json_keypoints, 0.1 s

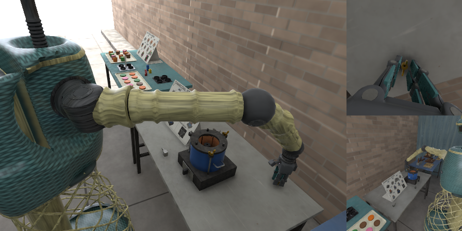R 754 -728 31, 0 0 -100, 88 48 0, 24. Base. Camera -189 -813 892, 63 56 -54, 68 -74 3
{"arm": {"points": [754.0, -727.9, 150.5, 734.9, -738.6, 30.5, 773.5, -717.5, 30.5]}, "base": [0.0, 0.0, 0.000]}

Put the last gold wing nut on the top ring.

{"arm": {"points": [754.9, -727.9, 150.4, 746.3, -732.8, 30.4, 763.9, -723.3, 30.5]}}
